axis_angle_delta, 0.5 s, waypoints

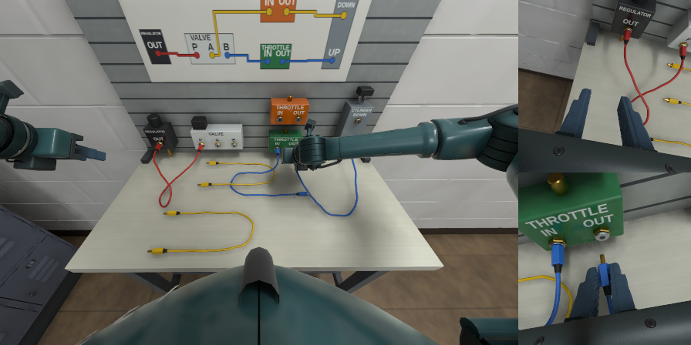R 578 -124 65, 71 0 -70, 1 -100 1, 15. L 425 395 201, 63 2 -78, 1 -100 -1, 34. Base. Head 0 45. Camera 111 0 457, 71 0 -70, 0 -100 0

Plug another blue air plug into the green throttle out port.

right position: 1.8 -0.6 0.8; rotation: 0.14 0.14 -0.98 0.7; gripper: 0.0
left position: 0.0 0.1 -0.1; rotation: 0.02 1.00 0.02 0.3
base: 0.1 0.1 0.0
